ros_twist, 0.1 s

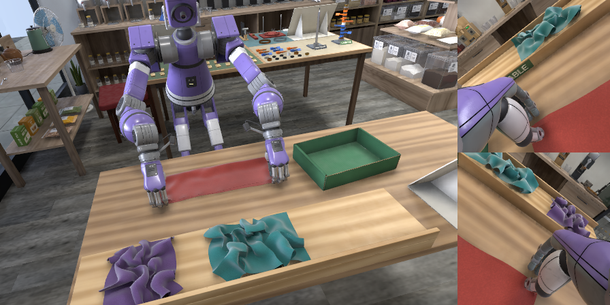R 720 -191 22, -3 0 -100, 100 0 -3, 13, tips 15 33 124, 21 62 125, 4 61 125, -13 61 122. L 721 192 23, -4 0 -100, -100 1 4, 20, tips 15 -29 124, 21 -65 125, 4 -64 125, -13 -65 122. Base. Camera 1433 -85 658, -81 14 -57, 22 97 -7

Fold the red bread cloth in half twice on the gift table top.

right_twist: {linear: {x: 0.041, y: -0.007, z: 0.015}, angular: {x: -0.02, y: -0.19, z: 0.00}}
right_gripper: {position: 0.021}
right_thumb: {thumb_x: -0.001, thumb_y: -0.014, thumb_z: 0.000}
right_index: {index_x: 0.000, index_y: 0.011, index_z: -0.002}
right_middle: {middle_x: 0.000, middle_y: 0.013, middle_z: 0.001}
right_ring: {ring_x: 0.000, ring_y: 0.015, ring_z: 0.000}
left_twist: {linear: {x: 0.040, y: 0.006, z: 0.014}, angular: {x: -0.02, y: -0.17, z: 0.00}}
left_gripper: {position: 0.024}
left_thumb: {thumb_x: 0.000, thumb_y: 0.000, thumb_z: 0.000}
left_index: {index_x: 0.000, index_y: 0.000, index_z: 0.000}
left_middle: {middle_x: 0.000, middle_y: 0.000, middle_z: 0.000}
left_ring: {ring_x: 0.000, ring_y: 0.000, ring_z: 0.000}
cmd_vel: {linear: {x: 0.000, y: 0.000}, angular: {z: 0.00}}
